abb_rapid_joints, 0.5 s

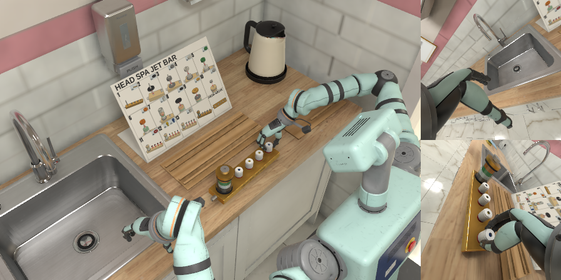R joints 96 72 -74 118 108 -58 27, 485 -108 51, -1 -1 -100, 53 85 -1, 20, tips 12 22 104, 19 54 105, 5 55 105. L joints 133 125 -77 115 136 -125 83, 355 478 272, 0 1 -100, -91 -42 -1, 81, tips 13 10 103, 18 -89 104, 3 -90 105. Torso joints 179. Base. Camera -88 690 1118, 50 -46 -73, -68 -73 -1
T_ROB_R: MoveAbsJ [95.8,72.3,-74.2,118.0,108.4,-58.5,27.1], vmax, fine, tool0;
T_ROB_R: g_MoveTo 19.6;
T_ROB_R: Set_thumb [12.0,22.4,104.0];
T_ROB_R: Set_index [19.4,54.5,104.5];
T_ROB_R: Set_middle [5.1,54.7,104.9];
T_ROB_L: MoveAbsJ [132.7,124.8,-76.7,114.6,136.2,-124.9,83.2], vmax, fine, tool0;
T_ROB_L: g_MoveTo 80.6;
T_ROB_L: Set_thumb [12.7,10.3,103.3];
T_ROB_L: Set_index [17.8,-89.0,104.3];
T_ROB_L: Set_middle [3.4,-89.5,105.2];
Set_torso [179.1];
Set_base [0.0,0.0,0.0];

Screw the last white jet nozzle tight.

T_ROB_R: MoveAbsJ [111.7,62.8,-88.3,127.1,91.7,-91.5,122.8], vmax, fine, tool0;
T_ROB_R: g_MoveTo 3.7;
T_ROB_R: Set_thumb [14.0,36.4,100.0];
T_ROB_R: Set_index [19.6,49.6,103.6];
T_ROB_R: Set_middle [4.7,47.0,102.2];
T_ROB_L: MoveAbsJ [132.7,124.9,-76.7,114.5,136.2,-124.9,83.1], vmax, fine, tool0;
Set_base [0.1,0.0,0.0];
